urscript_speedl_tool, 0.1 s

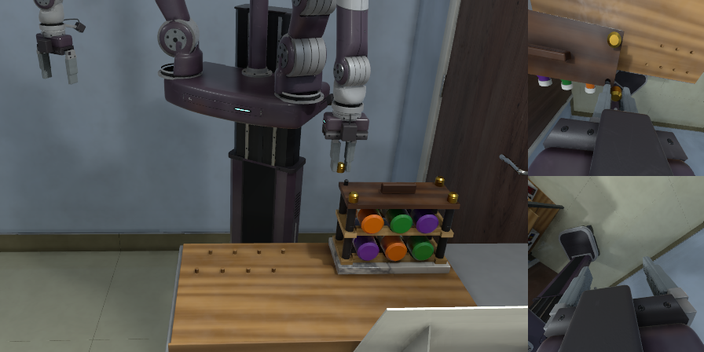R -586 435 1494, 0 100 0, -89 0 46, 94. L 198 505 1092, 0 100 0, -100 0 -7, 21. Base. Camera 752, 2 44 90, 100 -4 0

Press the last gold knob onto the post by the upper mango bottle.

speedl(in_tool([-0.004, 0.000, -0.001, 0.00, 0.00, 0.00]), a=5) # right
rq_move(0) # right
speedl(in_tool([-0.003, -0.045, 0.035, 0.00, 0.00, 0.00]), a=5) # left
rq_move(255) # left
set_base([0.000, 0.000, 0.00])
